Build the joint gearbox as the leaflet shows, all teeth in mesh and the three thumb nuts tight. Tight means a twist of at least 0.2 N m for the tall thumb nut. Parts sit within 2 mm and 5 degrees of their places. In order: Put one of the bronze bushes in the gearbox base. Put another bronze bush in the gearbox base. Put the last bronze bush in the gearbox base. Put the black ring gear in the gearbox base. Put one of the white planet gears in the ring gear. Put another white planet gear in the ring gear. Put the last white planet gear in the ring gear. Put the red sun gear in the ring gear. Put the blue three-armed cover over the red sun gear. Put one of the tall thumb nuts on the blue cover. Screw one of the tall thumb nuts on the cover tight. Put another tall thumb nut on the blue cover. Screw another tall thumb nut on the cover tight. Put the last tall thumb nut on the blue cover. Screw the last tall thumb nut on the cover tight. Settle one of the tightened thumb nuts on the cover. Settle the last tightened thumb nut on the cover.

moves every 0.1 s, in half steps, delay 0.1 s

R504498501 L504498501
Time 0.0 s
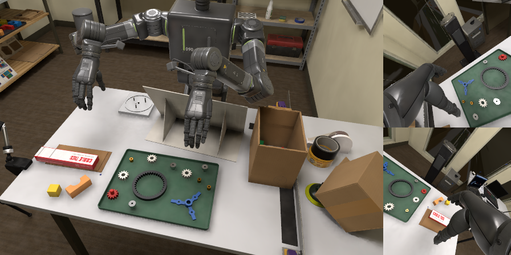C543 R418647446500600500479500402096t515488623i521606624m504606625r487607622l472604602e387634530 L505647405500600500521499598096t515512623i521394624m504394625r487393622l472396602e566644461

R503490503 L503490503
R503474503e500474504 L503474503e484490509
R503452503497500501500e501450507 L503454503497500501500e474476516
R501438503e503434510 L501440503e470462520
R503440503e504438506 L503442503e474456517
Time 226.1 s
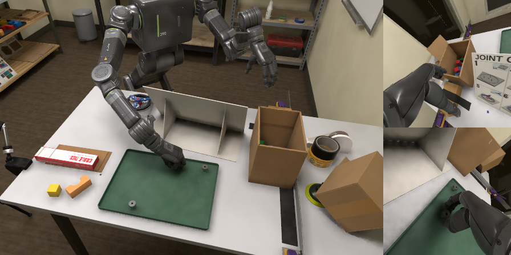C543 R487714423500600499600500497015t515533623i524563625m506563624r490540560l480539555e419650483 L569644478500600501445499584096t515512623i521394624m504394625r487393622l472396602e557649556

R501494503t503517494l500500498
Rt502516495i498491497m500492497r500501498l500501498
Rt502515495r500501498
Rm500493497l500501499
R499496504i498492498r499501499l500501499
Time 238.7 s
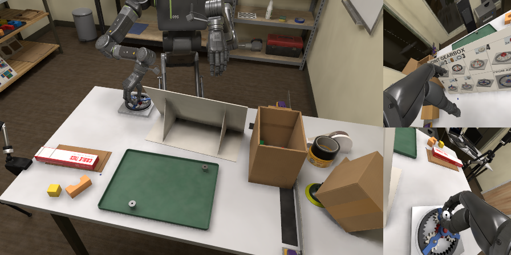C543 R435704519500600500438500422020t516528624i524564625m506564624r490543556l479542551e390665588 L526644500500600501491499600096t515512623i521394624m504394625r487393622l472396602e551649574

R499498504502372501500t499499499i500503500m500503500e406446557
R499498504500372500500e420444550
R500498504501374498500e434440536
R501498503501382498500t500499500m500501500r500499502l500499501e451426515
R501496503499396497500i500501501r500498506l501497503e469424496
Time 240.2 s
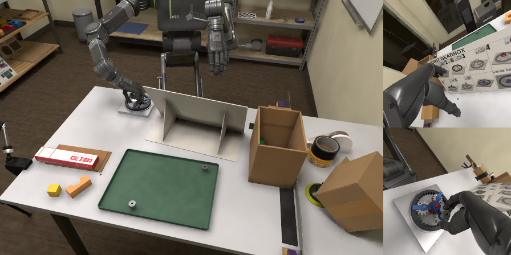C543 R436704518501600500591499542028t515525624i524568625m506568625r490541565l479539559e391646577 L526644500500600501491499600096t515512623i521394624m504394625r487393622l472396602e551650574

R501494503499392502500e600476434
R500496504501436503500
R499496504
R497498503501496503500
hold
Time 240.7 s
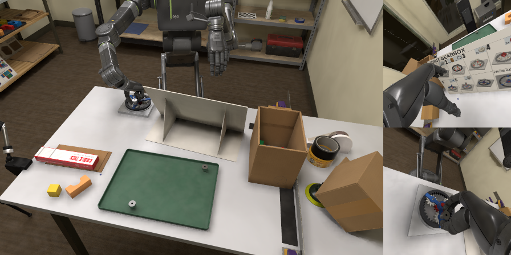C543 R436704519502600500560499580028t515525624i524568625m506568625r490541565l479539560e403643569 L526644500500600501491499600096t515512623i521394624m504394625r487393622l472396602e551649574

hold
Rt500502500i500498500m500497500
R503498503499504502500t500505500i500496500m500495500
R503498503499508502500t500505500i500496500m500495500
R501498503499520502500t500505500i500496500m500496500
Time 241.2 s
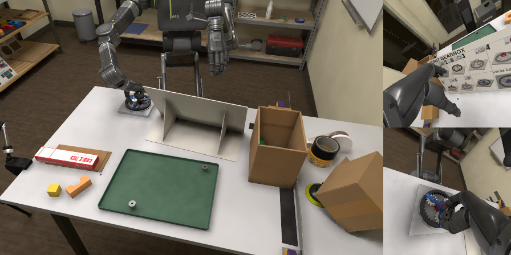C543 R436704519501600500562499578021t515528624i524565625m506564626r490541565l479539560e403644569 L526644500500600501491499600096t515512623i521394624m504394625r487393622l472396602e551649574

R501498503500534500500t501509498i499496499m500495498l500500499
R501498503500562500500t502520493i498492497m500490495r500500497l501500497
R501498503498586499500t503525490i498490496m500488493
R501496503498602499500t503521492i499492497m500490495r500500497l501501497
R501496503498606499500t503520493i499490497m499488495r499500497l501500497
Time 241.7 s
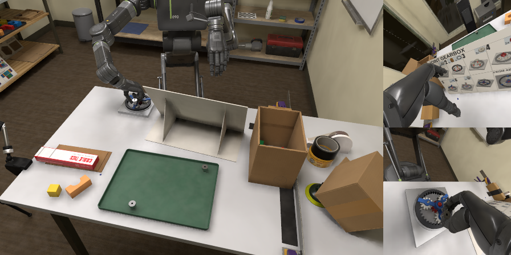C543 R435704518500600500593500537016t514532624i524563624m507563625r491541562l479539556e390647578 L525644500500600501491499600096t515512623i521394624m504394625r487393622l472396602e551650574

R501496503500606500500t503521493m499487495l500500498
R502496501500606500500r500500497l500500498
R502496501500606500500t503519494m500488496l500500498
R502496501497606501500t503518494i498492498m500489496r500501497l500501498
R501496503497606501500t503517495m499490497
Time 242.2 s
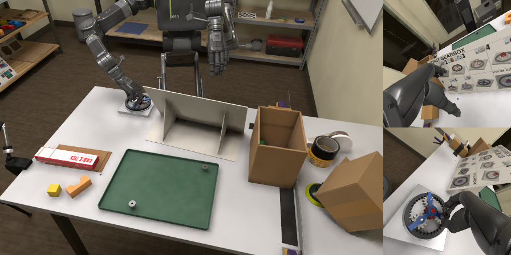C543 R435704518499600501588501452016t515532624i524562625m507563625r490541558l479540553e374646593 L526644500500600501491499600096t515512623i521394624m504394625r487393622l472396602e551649574

R501496503498606499500t502515495i498493498m499491496l500501499
R501498503498606499500t502513496m499492497r500501499l500501499
R502498501500606500500t501512496i499494498m500492497
R502496501500606500500t501511497m500493497r500501499l500501499
R500496500500608500500r499501499
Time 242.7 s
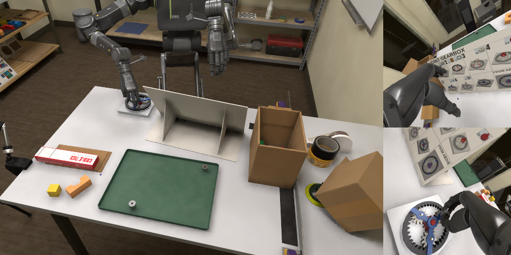C543 R435704519500600501521501402016t515532624i524563625m506563625r490542557l478541551e373648596 L526644500500600501491499600096t515512623i521394624m504394625r487393622l472396602e551649574

R500496500497608501500
R500496500499608502500
R500496500499606502500
R500496500500606500500
R499496502500606500500
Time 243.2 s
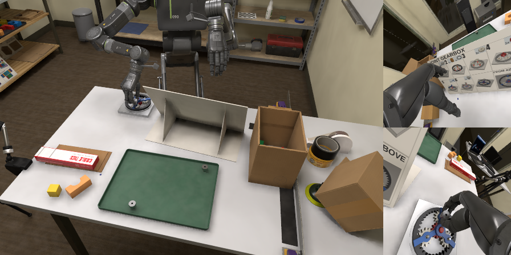C543 R435704519501600500439501421016t515530624i524562625m506562625r489543556l478542551e387659587 L526644500500600501491499600096t515512623i521394624m504394625r487393622l472396602e551649574

R499496502499580502500
R501496503501542503500
hold
hold
Ri499496499m500495498
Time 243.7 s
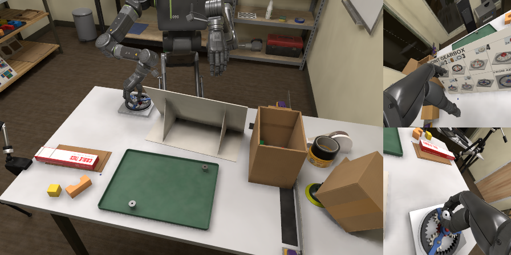C543 R435704519500600500415500447016t515530624i524562625m506561625r489543556l478542551e396663582 L526644500500600501491499600096t515512623i521394624m504394625r487393622l472396602e551649574

R499498502500494500500t501508498i499497499m500497499
R499498502500482500500t500502500i500499500m500499500
R499498502500460500500t500499500i500501500m500501500e464482514
R499498502500428500500t500499500m500502500e439470529
R502498501500398500500t499499500i500502500m500502500e418460543
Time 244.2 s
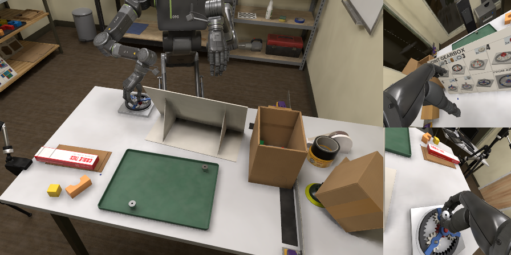C543 R435704519500600500430500429020t516528625i524563625m506563625r489543556l478542551e390660585 L526644500500600501491499600096t515512623i521394624m504394625r487393622l472396602e551649574

R501498503500382500500t499499500i500503500m500503500e413456556
R501498503500380500500t500497499m500503500e419452556
R501496503498382499500t500497499e432450550
R503498503499386497500i500501500m500502500r500499502l500499501e449450536
R503496503499396497500t500499500i500501500m500502500r501497503l501497503e463442517
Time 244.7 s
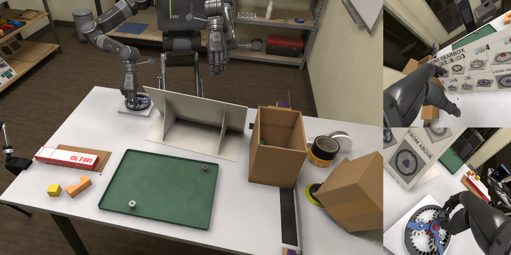C543 R435704519499600501517501401027t515524624i524566625m506567625r489542556l478542551e373649596 L525644500500600501491499600096t515512623i521394624m504394625r487393622l472396602e551649574

R504494501499408497500t500501500i500502500r500498506l500499504e477436499
R502494501499414497500l501499503e489448489
R500496500499418497500r500500503l500501504e501472487
R502496501499420497500r500500502l501499504
R504496501499418497500r500500502l501499504
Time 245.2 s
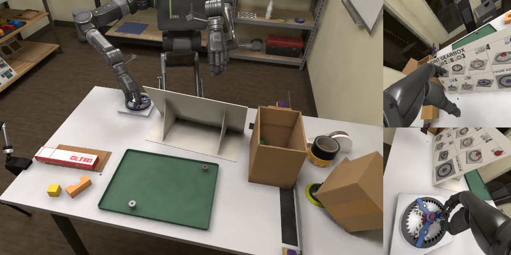C543 R435704518499600500577501436028t515525624i524568625m506568625r490540563l478540557e371640594 L526644500500600501491499600096t515512623i521394624m504394625r487393622l472396602e551649574

R504496501499412497500r500500502
R502496501498404499500r500500502l500500501
R502496501498396499500
R504498501500386500500r500500501
R504498501500380500500e594502417
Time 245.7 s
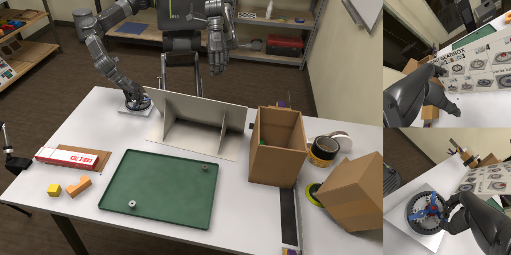C543 R435704518501600500599499510028t515525624i524568625m506568625r490540566l479539560e383644583 L526644500500600501491499600096t515512623i521394624m504394625r487393622l472396602e551649574

R504496501500380500500e603486416
R501496503499380502500e609478423
R501494503499382502500e610478435
R499496502499414502500
R499496502
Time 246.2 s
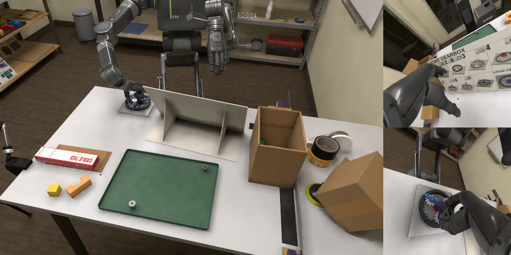C543 R436704519502600500552499585028t515525624i524568625m506568625r490540566l479539560e405641567 L526644500500600501491499600096t515512623i521394624m504394625r487393622l472396602e551650574

hold
R499498502499498504500
hold
hold
R501496503500502500500t500503500i500497500m501496500
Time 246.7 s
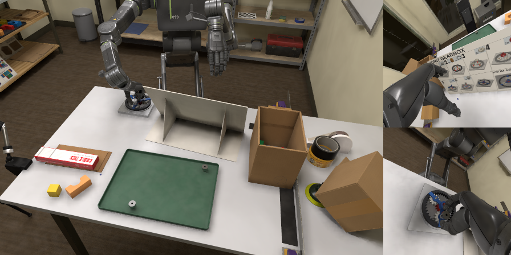C543 R436704518501600500548500588028t515525624i524568625m506568625r490540566l479539560e407641566 L525644500500600501491499600096t515512623i521394624m504394625r487393622l472396602e551650574

R501496503500506500500t500504500
R501498503500514500500i500496500m500495500
R501498503499526502500t500503500i500496500
R501498503499544502500t500503500m500499500
R501498503500570500500t500506499m500496499
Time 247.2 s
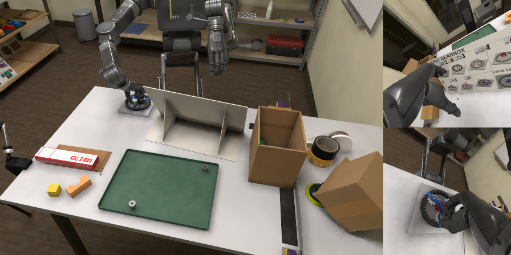C543 R436704518500600500561500579019t515529624i524563625m506564625r490540566l479539560e403641568 L526644500500600501491499600096t515512623i521394624m504394625r487393622l472396602e551650574

R501498503500592500500t502515495i499495498m500492496r500500497l500500498
R501498503500604500500t503522492i498491497m499488495l501500497
R501496503500606500500i498491497r500500497
R501496503498606499500t503523492i498489497m499487495r500500497l501501497
R501496503498606499500t503522492m500488495
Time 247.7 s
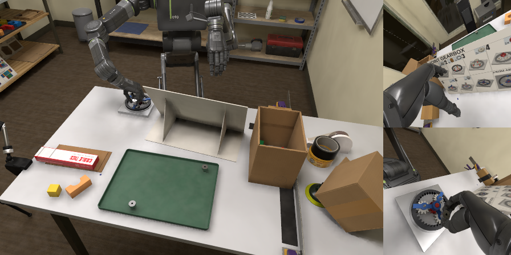C543 R435704518499600500599501511016t515532624i524563625m506562625r490540562l479539556e383644582 L525644500500600501491499600096t515512623i521394624m504394625r487393622l472396602e551650574

R501496503498606499500t502521493r500500497l500500498
R501496503498606499500t502519494i498491497m500490496r500501497l500500498
R501498503498606499500t502516495i499492498m500491497l500500498
R501498503498606499500t501514495i499493497m500492497r500501498l500501498
R501498503500606500500t501512496i499494498m500493497r500501498l500501498
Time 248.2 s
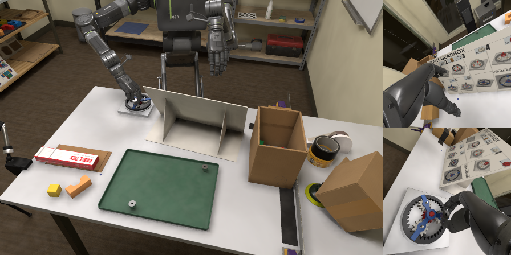C543 R435704518499600500573501431016t515532624i524563625m506562625r490541558l479540553e371641595 L526644500500600501491499600096t515512623i521394624m504394625r487393622l472396602e551650574

R503498503500606500500t501511497
R504498501499608502500t501513496m499492497r500501499l500501499
R502498501497606501500t501514496i498493498m499491497r500501499
R502496501497608501500r500501499
R502496501499608502500i499493498
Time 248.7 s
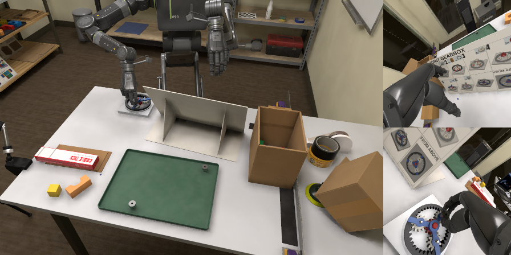C543 R435704519500600500495500400016t515531624i523563625m506562625r490542556l478541551e374647593 L526644500500600501491499600096t515512623i521394624m504394625r487393622l472396602e551650574

R502498501499608502500
R500498500500608500500
R499496502502598501500
R501496503501566503500t502514496i499495498m500494497r499501500
hold
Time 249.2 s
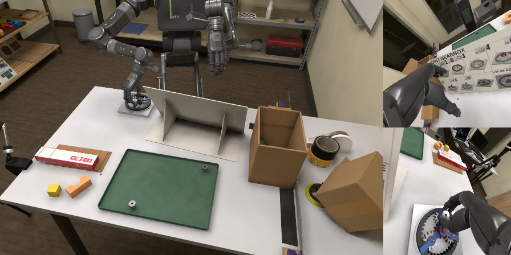C543 R435704519501600500426501433016t515531624i524562625m506561625r490543556l478541551e390656583 L526644500500600501491499600096t515512623i521394624m504394625r487393622l472396602e551650574

Rt501513497i499496499
Rt501513496m500494498
Ri499495499
R502496501500492500500t501506498i499497499m500497499
R502496501502476501500t500499500i500500499m500500499e483486506
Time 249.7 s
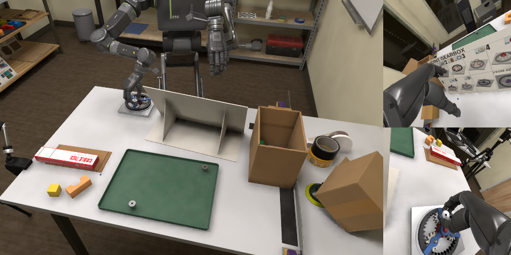C543 R435704519500600500425500434017t515530624i524563625m506562625r490543556l478541551e390656582 L526644500500600501491499600096t515512623i521394624m504394625r487393622l472396602e551650574

R502496501500446500500t500499500i500501500m500501500e459474522
R501496503500414500500t500499500i500502500m500502500e437464539
R500498504500390500500t500498500i500503500m500502500e424460554
R500500504500380500500t499497500i500504500m500503500e426456556
R501498503498382499500i500502500
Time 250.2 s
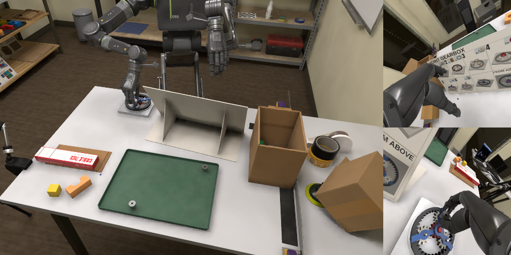C543 R435704519499600501483501401024t515527624i524566625m506565625r490543556l478541551e377648591 L525644500500600501491499600096t515512623i521394624m504394625r487393622l472396602e551650574

R501498503499386497500i500501500m500503500r500498503l500499501e454448533
R502496501499396497500i500501500r500499503l501498505e471436512
R500496500499408497500m500502500r500498506l500499504e484438496
R500494500499418497500i500501501r500500504l500499503e496454488
R499496502501424498500r500500502l500500502e506480485
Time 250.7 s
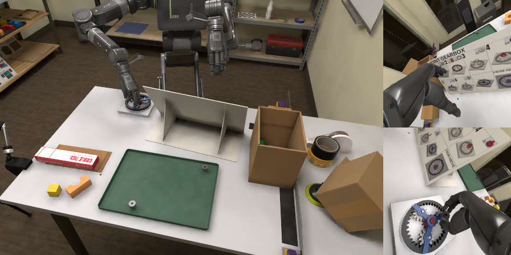C543 R435704519499600500561501421028t515525624i524568625m506568625r490541562l478540556e370636594 L526644500500600501491499600096t515512623i521394624m504394625r487393622l472396602e551650574

R500494500498424499500r500500502e514498482
R502496501498422499500l501500502
R504498501498418499500r500500502
R504498501501404498500r500500502l500500502
R504498501501390498500l500500502
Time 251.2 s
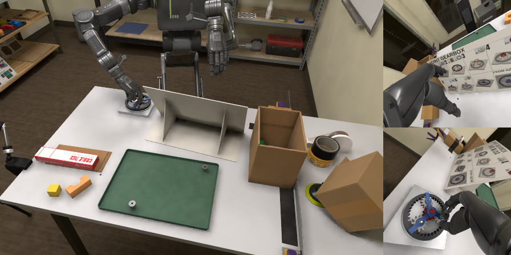C543 R435704518500600500597500474028t515525624i524568626m506569625r490541565l479539558e376638588 L526644500500600501491499600096t515512623i521394624m504394625r487393622l472396602e551649574

R503496503500380500500e583516423
R503496503500378500500r500499501e595504420
R501496503499378502500e608496420
R501496503500378500500e618494427
R501496503499378502500e618488437
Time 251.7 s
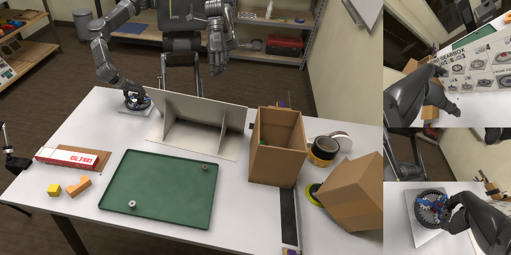C543 R436704518502600500575499566028t515525624i524568626m506569625r490540566l478539560e397640571 L526643500500600501491499600096t515512623i521394624m504394625r487393622l472396602e551649574

R501496503499384502500e606488450
R499496502500422504500
R499496502500464504500
hold
hold
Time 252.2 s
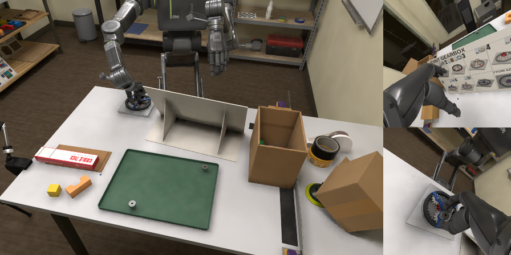C543 R436704519501600500530499596028t515525624i524568626m506569625r490540566l478539560e411638564 L526644500500600501491499600096t515512623i521394624m504394625r487393622l472396602e551650574

hold
R501498503499502502500t500505500i500494500m501495500
R501498503499506502500
R499498502500516500500t500505500i500495500m500495500
R499498504500528500500t500502499i500498499m500499499
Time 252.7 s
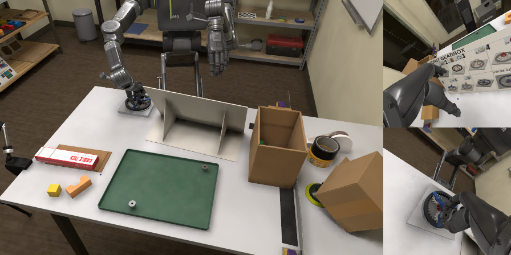C543 R436704519500600500533500594020t515529625i524563626m507564625r490540566l478539560e410638565 L526644500500600501491499600096t515512623i521394624m504394625r487393622l472396602e551649574

R500498504500550500500t501510497i499494498m499496498r500500498l501500498
R501498503500576500500t503518495i498491497m499492497r500500497
R501498503500596500500t504521493i498490496m499491496l501500497
R501496503498606499500r500500497
R501496503498606499500t503518494i499490497m500493497r500500497l501500497
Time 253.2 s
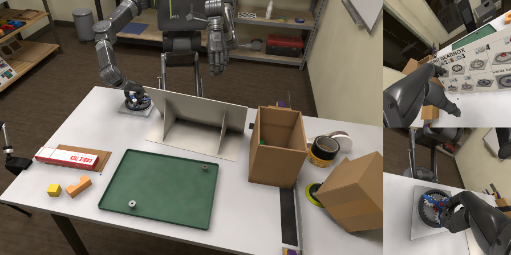C543 R436704518500600500582500558016t515531624i523562625m505562624r490540563l479539557e395641573 L525644500500600501491499600096t515512623i521394624m504394625r487393622l472396602e551650574

R501496503500606500500r500500497
R501498503500606500500r500500497l500500498
R501498503500606500500t502516494i498491497r500501497l500500498
R501498503497606501500t502515495l500500498
R501498503497606501500m500494497r500501498l500501498
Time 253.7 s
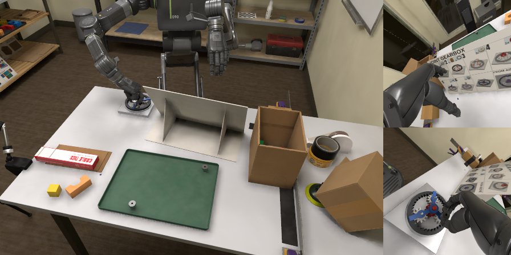C543 R435704518499600501597501475016t515531624i524562625m506563624r490541558l479539553e376641588 L526644500500600501491499600096t515512623i521394624m504394625r487393622l472396602e551650574

R501498503497608501500r500501498
R499498502497604501500m500494498l500501499
R499498502497602501500m500493498r500501499l500501499
R501498503498606499500t502516495i498490497r500501499
R502498501498608499500m500492497r500502499
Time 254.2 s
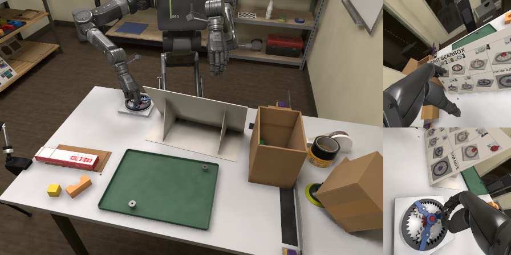C543 R435704519499600501545501411016t515532623i524562625m506563625r490542556l478541551e370639595 L526644500500600501491499600096t515512623i521394624m504394625r487393622l472396602e551649574

R500498500498610499500l500501500
R500496500500608500500t501515495m500493497
R500496500500608500500
R500496500500608500500
R500496500499606502500
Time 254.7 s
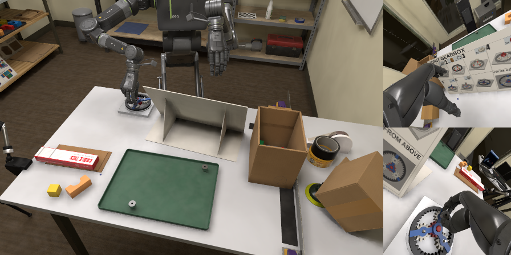C543 R435704519501600501460501408016t515531624i524562625m506562624r490543556l478542551e380649587 L526644500500600501491499600096t515512623i521394624m504394625r487393622l472396602e551649574

R499496502499606502500
R499496502499602502500i499492497m500495498
R499496502501572503500
R499496502501534503500
hold
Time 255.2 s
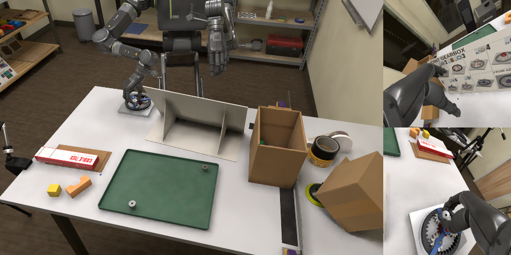C543 R435704519500600500412500453016t514531624i524561625m506562624r490543556l478542551e395656579 L526644500500600501491499600096t515512623i521394624m504394625r487393622l472396602e551649574

R499496504500500500500
hold
R499498502500492500500t501510498i499495499m500497499
R499498502500478500500t500501500i500499500m500499500e483488504
R499498502500452500500t500499500i500501500m500501500e462478515
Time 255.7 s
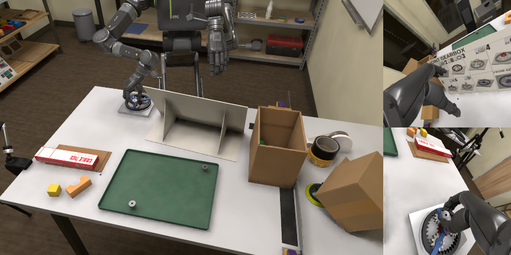C543 R435704519500600500414500449017t514530624i524562625m506562624r490543556l478542551e394655579 L526644500500600501491499600096t515512623i521394624m504394625r487393622l472396602e551650574

R499498502500416500500t500499500i500502500m500502500e435468534
R501498503500388500500t499499500i500502500m500503500e416462553
R501496503500374500500t499499500i500503500m500503500e413456562
R502496505500370500500t499499499e421454563
R503496503498374499500e435454556
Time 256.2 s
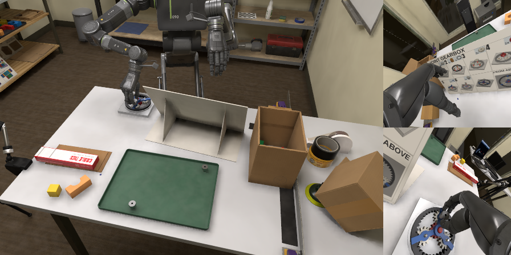C543 R435704519499600501480501402024t514527624i524565625m506566624r490543556l478542551e377646590 L525643500500600501491499600096t515512623i521394624m504394625r487393622l472396602e551649574

R503496503499380497500t500499500i500502500m500501500r500499502l500499501e453446537
R504496501499396497500e470440516
R504494501497412497500t501499500i500502500m500501500r500497503l501498503e485442500
R502496501497420497500m500501501r500498506l501498503e495456491
R500496500499424497500m500501501r500499506l501499505e503474488
